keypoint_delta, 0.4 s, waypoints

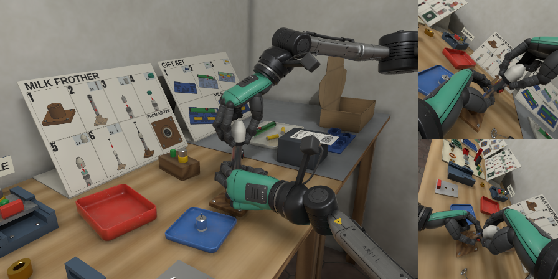R 56 228 630, -7 100 1, -95 -6 -31, 20, tips 16 30 123, 24 64 124, 5 65 125, -10 43 56, -22 41 51. L 55 296 628, -8 17 98, 100 7 7, 16, tips 16 -35 123, 24 -65 126, 6 -65 126, -10 -43 56, -22 -42 51. Base. Camera 383, -1 34 94, 100 2 0

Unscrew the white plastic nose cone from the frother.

R503488501484499493512501503t502534485i497484494m500483492r500500500l500501500 L504506500490499499518501501t500467484i496524490m499525487r500500500l501500500 B500500500
